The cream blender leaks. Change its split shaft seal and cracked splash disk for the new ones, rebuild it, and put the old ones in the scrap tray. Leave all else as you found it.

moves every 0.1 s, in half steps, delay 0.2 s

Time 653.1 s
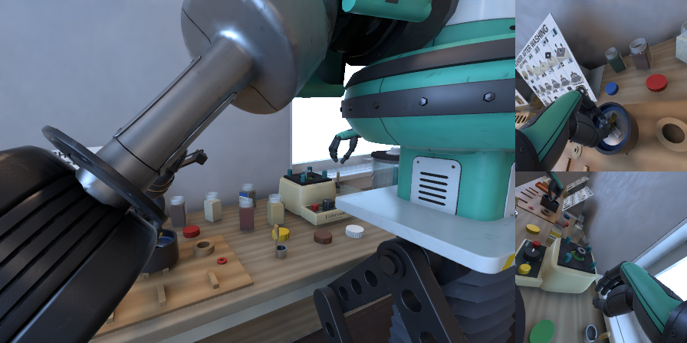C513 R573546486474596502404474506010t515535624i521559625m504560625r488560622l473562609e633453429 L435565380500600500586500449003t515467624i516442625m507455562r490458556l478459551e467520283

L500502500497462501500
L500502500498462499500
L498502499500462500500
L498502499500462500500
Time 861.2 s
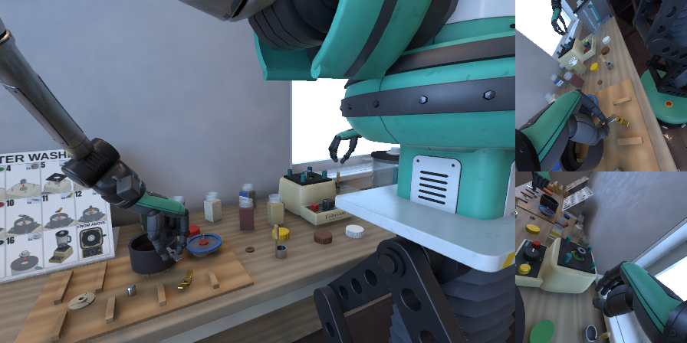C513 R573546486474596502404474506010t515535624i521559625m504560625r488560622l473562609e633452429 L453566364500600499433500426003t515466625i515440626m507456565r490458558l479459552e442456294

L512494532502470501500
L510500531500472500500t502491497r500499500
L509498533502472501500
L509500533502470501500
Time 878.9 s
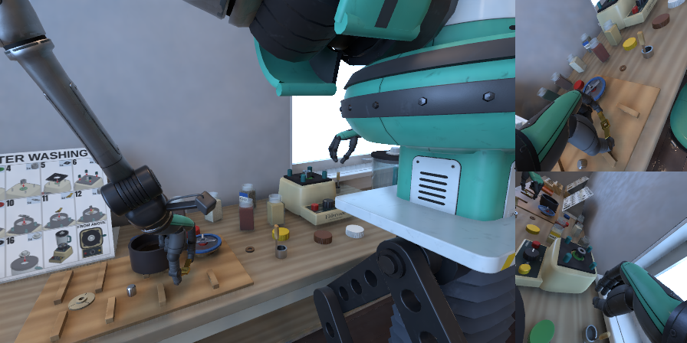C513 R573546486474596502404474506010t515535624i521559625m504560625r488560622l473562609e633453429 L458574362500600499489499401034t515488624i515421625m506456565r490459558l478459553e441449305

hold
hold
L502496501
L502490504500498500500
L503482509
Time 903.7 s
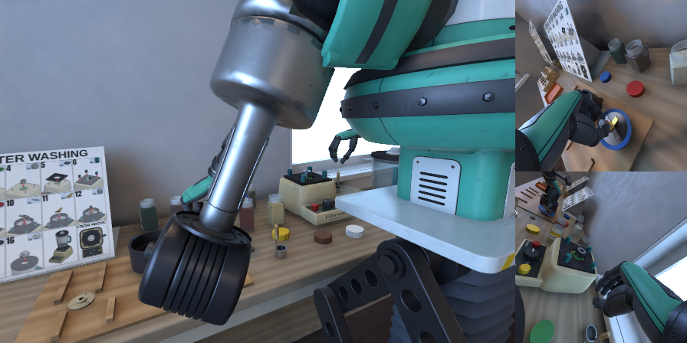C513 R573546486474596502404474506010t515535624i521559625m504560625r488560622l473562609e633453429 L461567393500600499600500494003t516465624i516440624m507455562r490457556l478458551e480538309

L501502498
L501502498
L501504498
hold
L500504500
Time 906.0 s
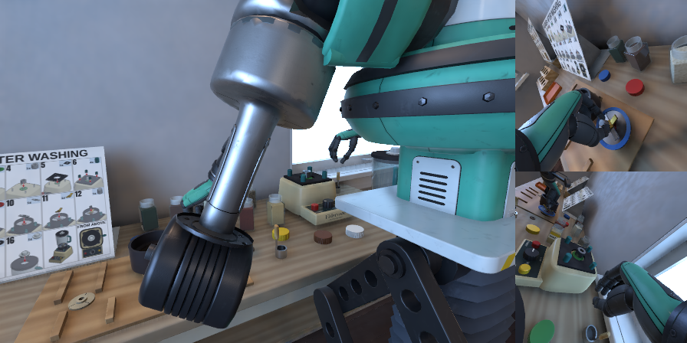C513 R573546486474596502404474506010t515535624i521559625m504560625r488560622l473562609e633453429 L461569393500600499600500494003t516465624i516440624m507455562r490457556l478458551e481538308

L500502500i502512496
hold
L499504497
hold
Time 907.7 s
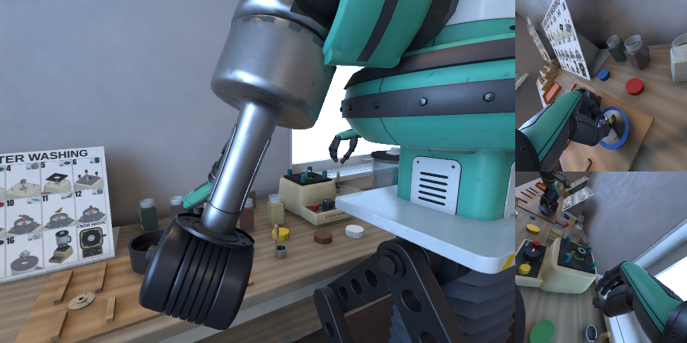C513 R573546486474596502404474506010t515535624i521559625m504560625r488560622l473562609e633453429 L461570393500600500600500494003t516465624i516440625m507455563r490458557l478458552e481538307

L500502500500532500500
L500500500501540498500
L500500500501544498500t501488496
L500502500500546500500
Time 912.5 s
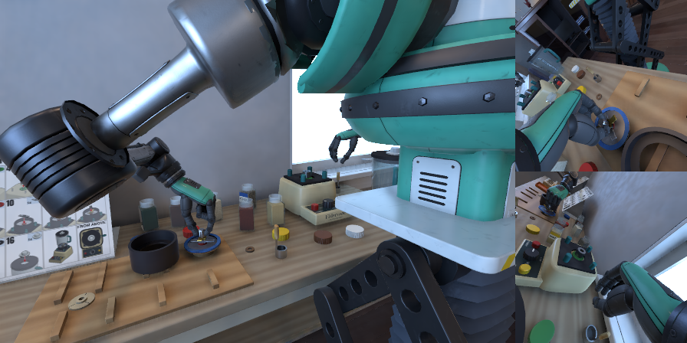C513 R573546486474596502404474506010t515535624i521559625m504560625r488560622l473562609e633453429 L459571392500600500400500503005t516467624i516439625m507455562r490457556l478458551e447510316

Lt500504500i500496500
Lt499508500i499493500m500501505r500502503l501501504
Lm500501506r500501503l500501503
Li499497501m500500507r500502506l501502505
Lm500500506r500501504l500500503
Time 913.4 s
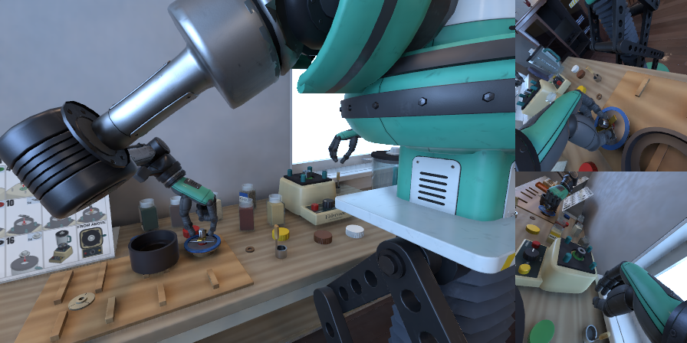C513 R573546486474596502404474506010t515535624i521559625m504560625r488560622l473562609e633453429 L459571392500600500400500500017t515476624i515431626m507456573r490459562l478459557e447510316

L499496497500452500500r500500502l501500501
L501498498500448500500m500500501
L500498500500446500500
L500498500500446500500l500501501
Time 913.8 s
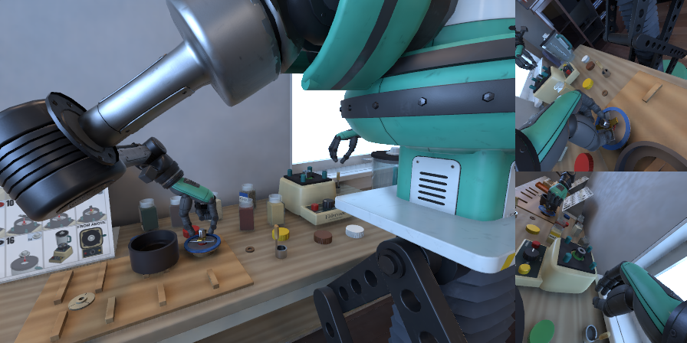C513 R573546486474596502404474506010t515535624i521559625m504560625r488560622l473562609e633453429 L460570392500600499404499473017t515476624i515431626m506456574r490459565l479460559e446507308

L500498500500446500500
L500498500502448501500
L500498500502448501500
L500500500500446500500e488450472
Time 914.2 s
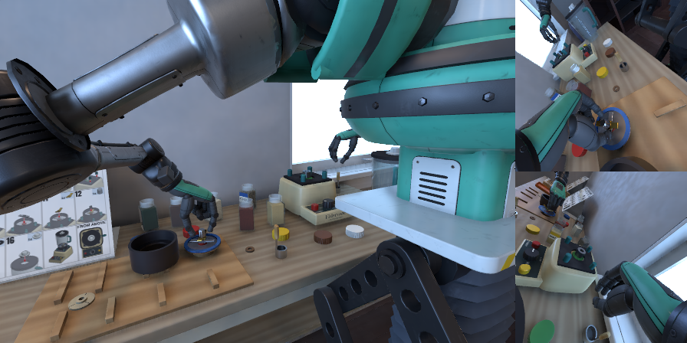C513 R573546486474596502404474506010t515535624i521559625m504560625r488560622l473562609e633453429 L460570392500600499420499439017t515476624i515431626m506456574r490459566l479461560e445502299

L500500500500446500500e488448479
L500498500500446500500
L500498500502446501500
L500500500502448501500
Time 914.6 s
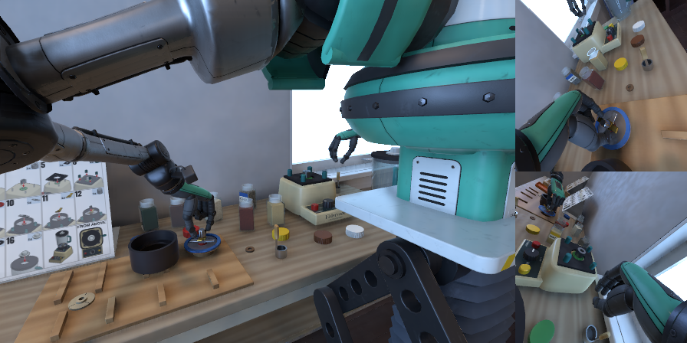C513 R573546486474596502404474506010t515535624i521559625m504560625r488560622l473562609e633452429 L460570392500600499448499414017t515476624i515431626m506456574r490459566l479461560e443492295

L503500499500448500500
L503498499500446500500
L500498500500446500500
L500498500500446500500e525552474
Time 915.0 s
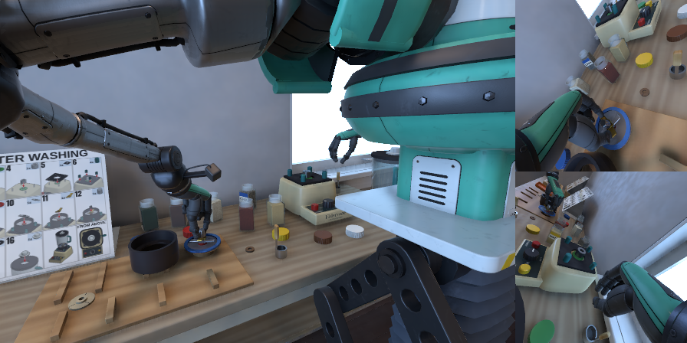C513 R573546486474596502404474506010t515535624i521559625m504560625r488560622l473562609e633453429 L460570392500600499482499402017t515476624i515431626m506456574r490459566l479461560e442487293

L500500500500446500500e536574472
L498500499502444501500e543582476
L498500499501444503500
L500498500499446502500
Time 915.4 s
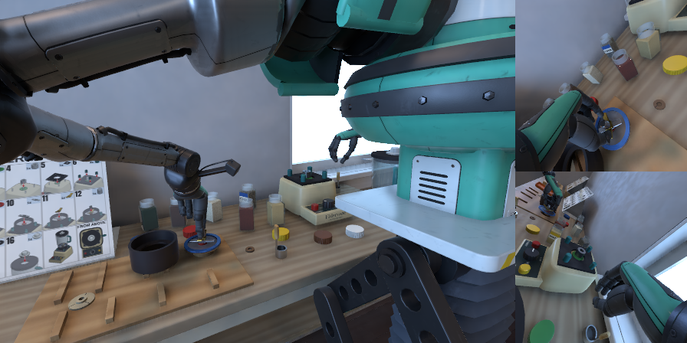C513 R573546486474596502404474506010t515535624i521559625m504560625r488560622l473562609e633453429 L460569392501600499520499402017t515476624i515431626m506456574r490459566l479461560e448499288

L502498501499446502500
L502498501500446500500
L502500501500446500500
L500500500499446502500
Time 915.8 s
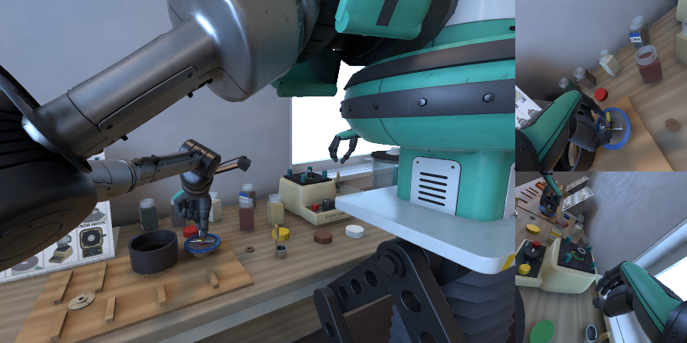C513 R573546486474596502404474506010t515535624i521559625m504560625r488560622l473562609e633453429 L460569393500600500555500417017t515476624i515431626m506456574r490459566l479461560e457514289

L501500498499446502500
L503500499497448501500
L503502499498448499500e535546544
L502504501499448502500e534542545
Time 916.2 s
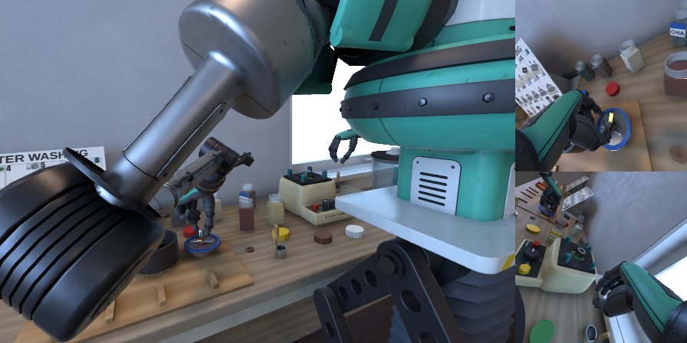C513 R573546486474596502404474506010t515535624i521559625m504560625r488560622l473562609e633453429 L460569393500600500582500443017t515476624i515431626m506456574r490459566l479461560e466526295

L500502500499448502500e536538547
L500500500500450500500e536534547
L500500500500460500500
L502502501497472501500
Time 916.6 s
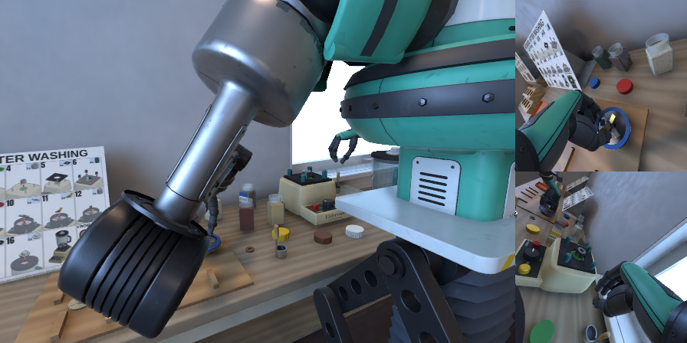C513 R573546486474596502404474506010t515535624i521559625m504560625r488560622l473562609e633453429 L460569393500600500597500476017t515476624i515431626m506456574r490459566l479461560e473533303

L502502501497486501500
L500500500500494500500
hold
hold
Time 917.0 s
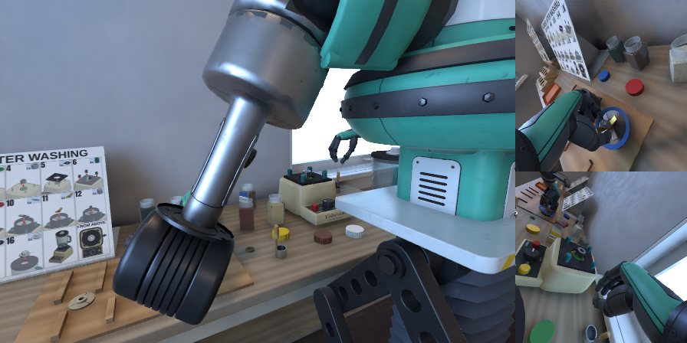C513 R573546486474596502404474506010t515535624i521559625m504560625r488560622l473562609e633453429 L460570393500600499600500494017t515476624i515431626m506456574r490459566l479461560e476536307

L500500500t500499500i500503500
L500502500t500495500i500507500
L500504500
L500504500t500495500i501507500
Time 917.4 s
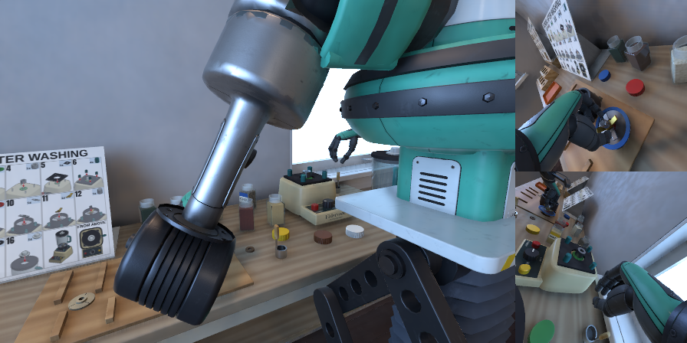C513 R573546486474596502404474506010t515535624i521559625m504560625r488560622l473562609e633453429 L460570393500600500600500494016t515475624i515432626m506456574r490459566l479461560e476536307

Lt500496500i501507500
L500500500500504500500t500496500i501507500
L500500500500510500500t500496500i500502499
L500500500500522500500t500498499i501505498
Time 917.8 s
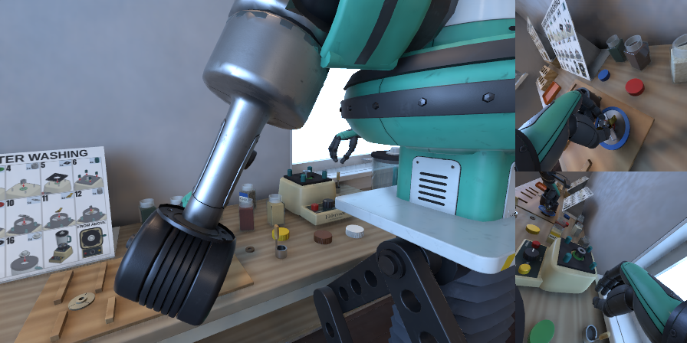C513 R573546486474596502404474506010t515535624i521559625m504560625r488560622l473562609e633453429 L460570393500600500600500494006t515469624i516440626m506456574r490459566l479461560e476536307

L500500500500532500500t500493498i501511497m500500498r500500499l500500499
L501500498500540500500t501488496i503516495m500500497r500500497l501500497
L501502498500544500500t501485495i503516494m500500497
L501502498500546500500t501484495i503516494m500500497r500500497l501499497
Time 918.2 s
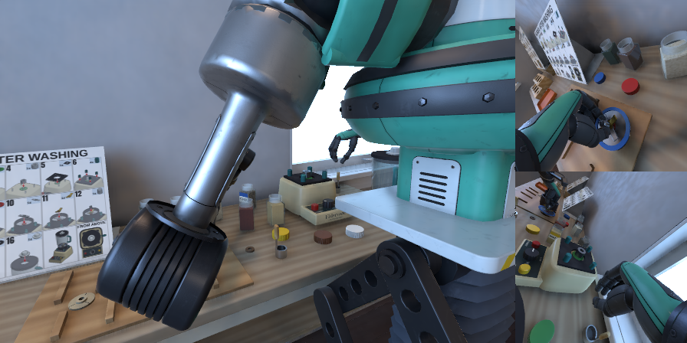C513 R573546486474596502404474506010t515535624i521559625m504560625r488560622l473562609e633453429 L460570393500600499597500477004t515468624i516442626m506456573r490459565l478461559e472533302

L500502500501546498500m500500497r500500497
L500502500501546498500t501485496m500500497l500500498
L498502499500544500500m500500497r500500497l500500498
L498502499498544499500
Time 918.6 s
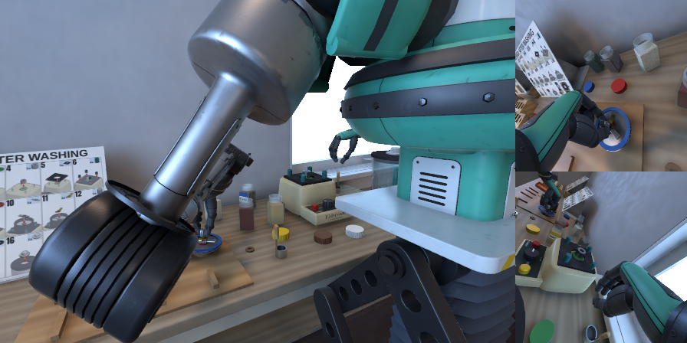C513 R573546486474596502404474506010t515535624i521559625m504560625r488560622l473562609e633453429 L461571393500600500585500447003t515468624i517443626m507456569r490459561l479460555e466525294

L498502499498544499500m500500497r500499497l500499498
L499502497501546498500
L499502497501546498500m500500497r500499498l500499498
L499504497500546500500
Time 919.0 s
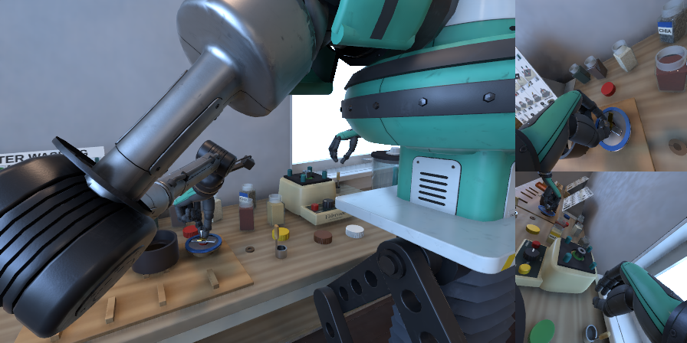C513 R573546486474596502404474506010t515535624i521559625m504560625r488560622l473562609e633453429 L461571393500600499565499424003t515468625i517443626m507456566r490459558l479460553e459516289

L498502499500544500500
L498502499500544500500t502485495m500499499r499499499l500499499
L498502499499544497500
L497504498499546497500
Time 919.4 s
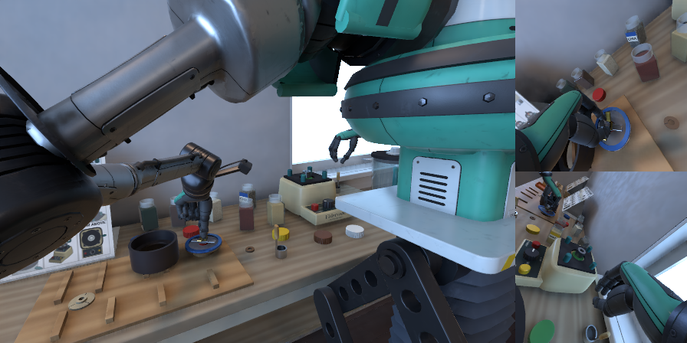C513 R573546486474596502404474506010t515535624i521559625m504560625r488560622l473562609e633453429 L461571393499600499534500406003t515468624i517443626m507456563r490458556l478459551e452505288

L497504498498546499500
L498502499500546500500
L498502499500544500500
L497502498500544500500
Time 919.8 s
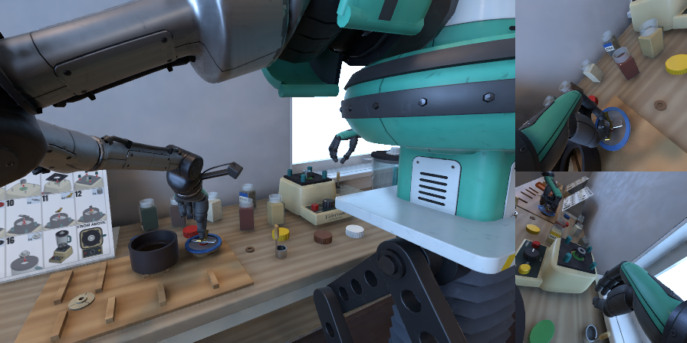C513 R573546486474596502404474506010t515535624i521559625m504560625r488560622l473562609e633453429 L461571392500600499506499400004t516468624i517443626m507455563r490458556l478458551e444492291

L497502498498544499500
L496504499498546499500
L497504501499546497500
L498502499501546498500
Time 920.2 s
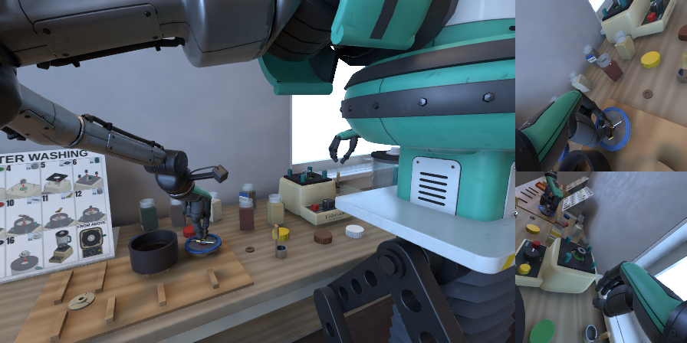C513 R573546486474596502404474506010t515535624i521559625m504560625r488560622l473562609e633453429 L460571392500600499475499403004t516468624i517443626m507455563r489458556l478458551e442487295

L498502499500546500500
L498504499500546500500
L500504500498546499500
L498502499498546499500
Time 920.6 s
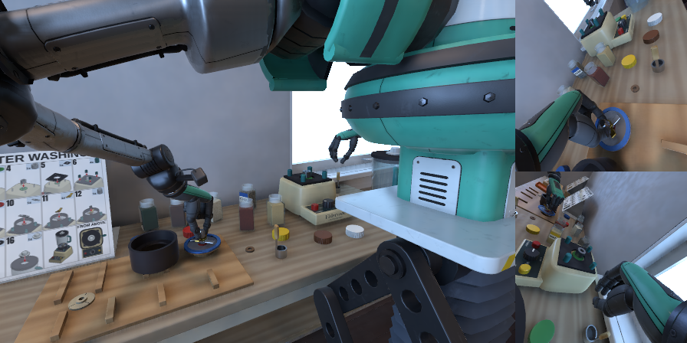C513 R573546486474596502404474506010t515535624i521559625m504560625r488560622l473562609e633453429 L460571392500600500446499416004t517468624i517443626m507455563r489458556l478458551e443493296

L498502499498546499500
L498502499500546500500
L498504499500546500500
L497504501499546502500
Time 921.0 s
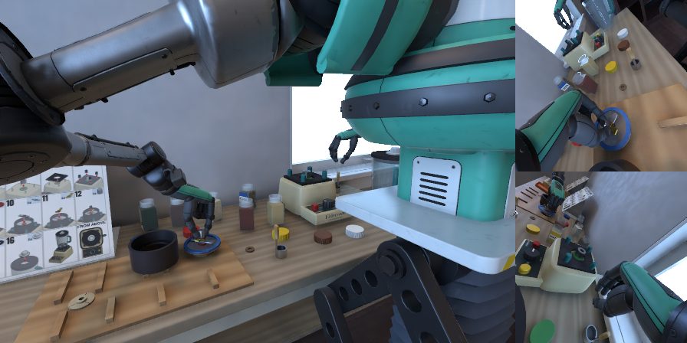C513 R573546486474596502404474506010t515535624i521559625m504560625r488560622l473562609e633453429 L460571392500600500422500437003t517468624i517443626m507455563r489458556l478458551e444501301

L497502501497546501500
L497502501497546501500
L497502501498546499500
L497504501500546500500
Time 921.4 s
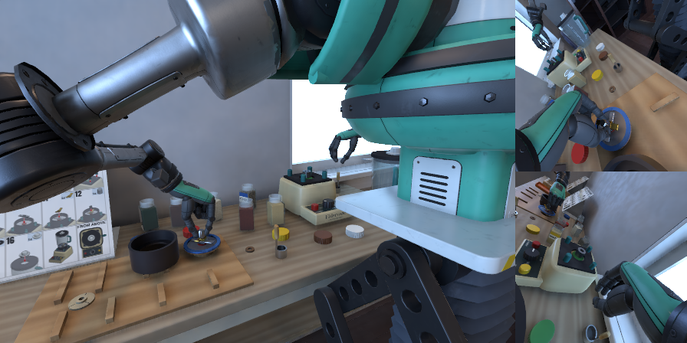C513 R573546486474596502404474506010t515535624i521559625m504560625r488560622l473562609e633453429 L460571392500600500407500464003t517467624i517443626m507455563r489458556l478458551e446506308

L497502501499544502500
L497502501499536502500
L497502501499524502500
L497502501499514502500
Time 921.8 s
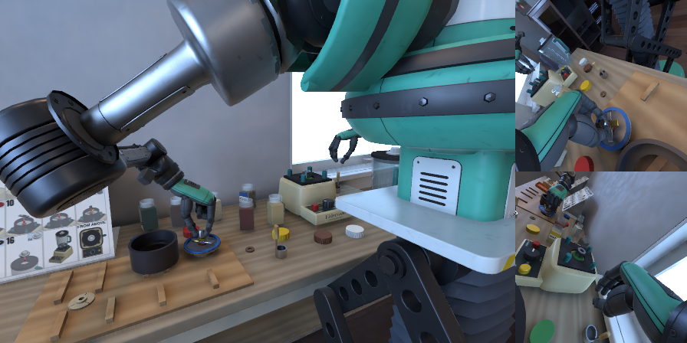C513 R573546486474596502404474506010t515535624i521559625m504560625r488560622l473562609e633453429 L460571392500600500400500494003t517467624i517443626m507455563r489458556l478458551e447509315

hold
hold
L500500500500500500500t500487496i502514495r500499500
Lt500494498i500507498
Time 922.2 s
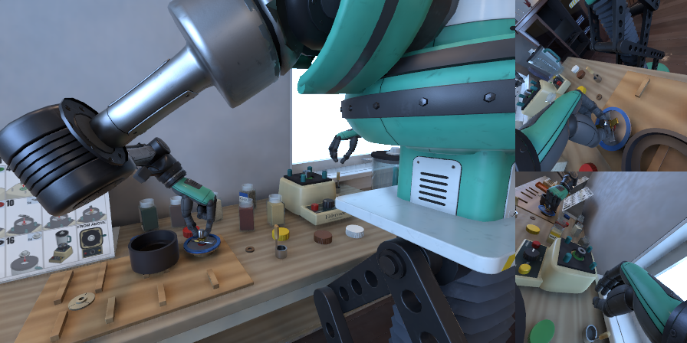C513 R573546486474596502404474506010t515535624i521559625m504560625r488560622l473562609e633453429 L460571392500600500400500503003t517467624i517443626m507455563r489458556l478458551e447510317

Lt500501500i499500500r500501500
Li500499500r500501500
Lt500501500i500498500
Lt500502500i500498500
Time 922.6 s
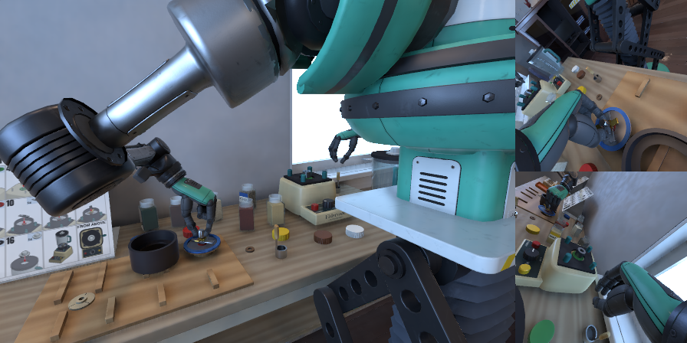C513 R573546486474596502404474506010t515535624i521559625m504560625r488560622l473562609e633453429 L460571392500600500400500503006t517469624i517441626m507455563r490458556l478458551e447510316

Lt500504500i500497500
Lt499509500i499490499m500501505r500501504l500502504
Lt499506500i499491499m500501504r500501503l500501503
Lt499502500i499494499m500501507r500501507l501502506
Lm500500506l501500503
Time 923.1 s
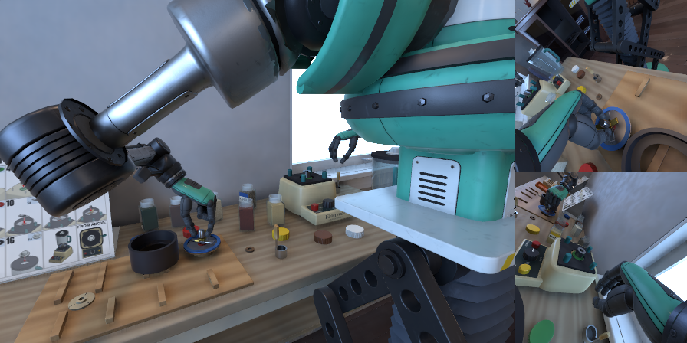C513 R573546486474596502404474506010t515535624i521559625m504560625r488560622l473562609e633453429 L460571392500600500400500503015t516475624i516434626m507456566r490459558l478459553e447510316

L497500501500494500500i499500500m500500506r500500504l500500503
L497500501500488500500m500500502r500500502l500500502
L497498501500474500500m500500502r500500502
L498496499500462500500
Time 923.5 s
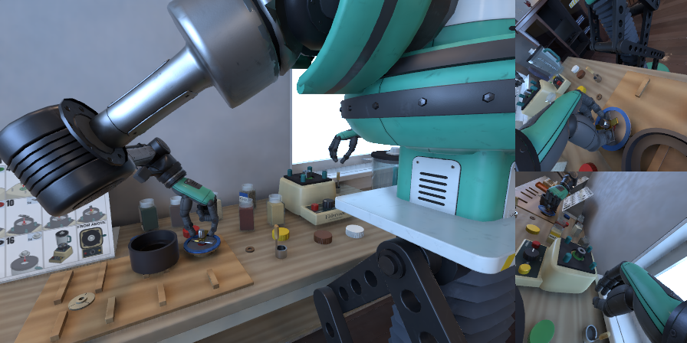C513 R573546486474596502404474506010t515535624i521559625m504560625r488560622l473562609e633453429 L460571392500600500400500500017t516476624i515430625m507456573r490459564l478460557e447510316

L498496499500452500500l501500501
L501496498500448500500
L503498499500448500500l500501501
L502498501500448500500
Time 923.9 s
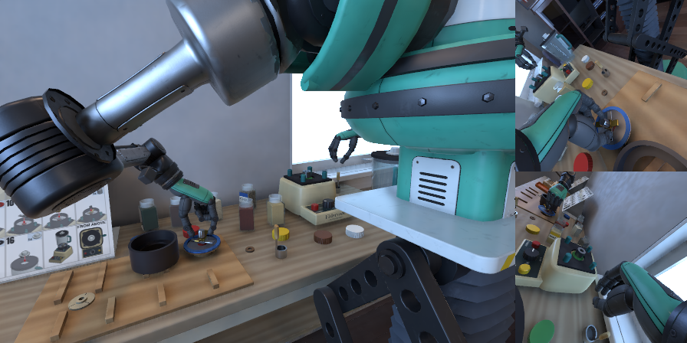C513 R573546486474596502404474506010t515535624i521559625m504560625r488560622l473562609e633453429 L459571392500600499404500473017t516476624i515430625m507457574r490459566l479460559e446507308

L500498500500446500500
L498498499502446501500
L499498497502446501500
L500500500500446500500
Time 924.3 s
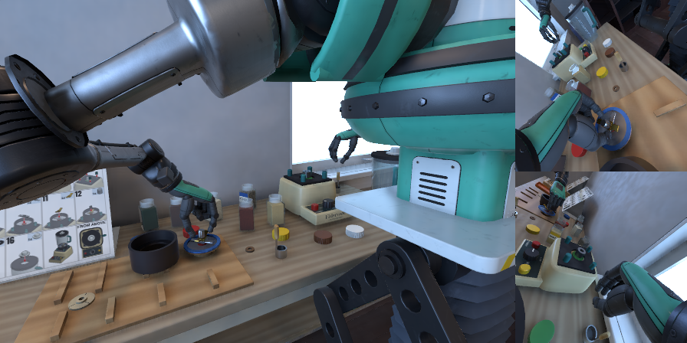C513 R573546486474596502404474506010t515535624i521559625m504560625r488560622l473562609e633453429 L460570392500600499420499439017t516476624i515430625m507457574r490459566l478461560e444500300

L500500500500446500500
L500500500502448501500
L501498498502448501500
L501498498500446500500
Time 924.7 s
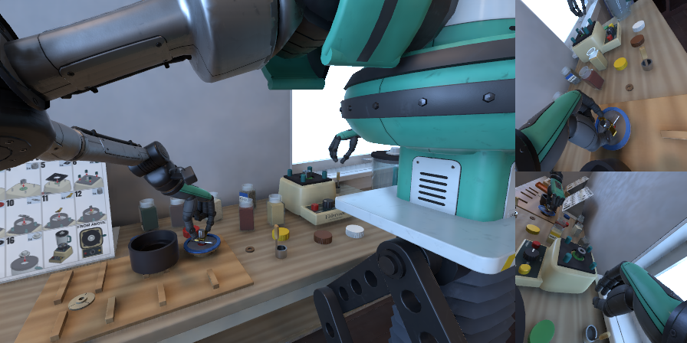C513 R573546486474596502404474506010t515535624i521559625m504560625r488560622l473562609e633453429 L460570392500600499448499414017t516476624i515430625m507457574r490459566l478461560e443491295

L501498498500446500500
L503500499500446500500
L502500501500446500500e506510492
L502498501500446500500e512532486
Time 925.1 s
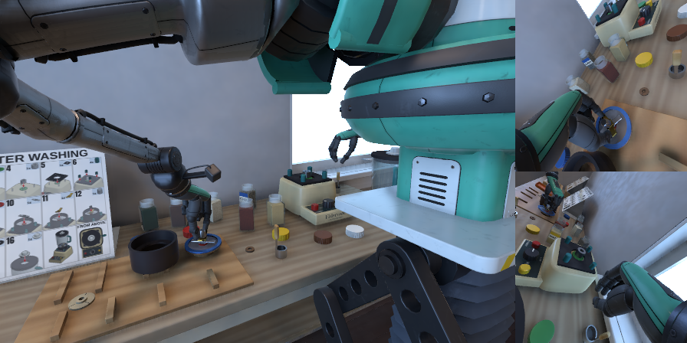C513 R573546486474596502404474506010t515535624i521559625m504560625r488560622l473562609e633453429 L460570392500600499483499402017t515476624i515430625m507457574r490459566l478461560e442485294

L499498502500446500500
L498502499500444500500
L497498501499444502500
L500500500499446502500
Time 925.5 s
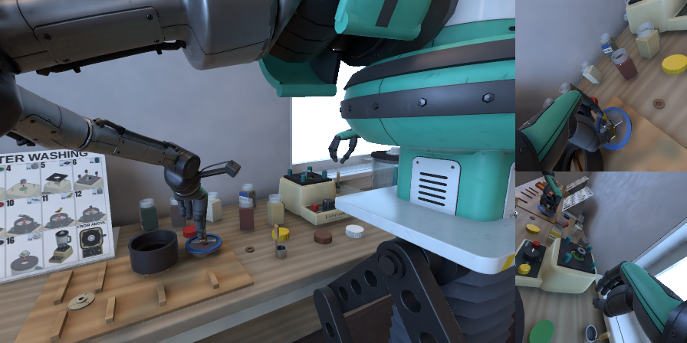C513 R573546486474596502404474506010t515535624i521559625m504560625r488560622l473562609e634453428 L460570392501600499520499402017t515476624i515431625m507457574r490459566l478461560e445494290

L500500500499446502500
L500500500499446502500
L500498500500446500500
L502498501500446500500
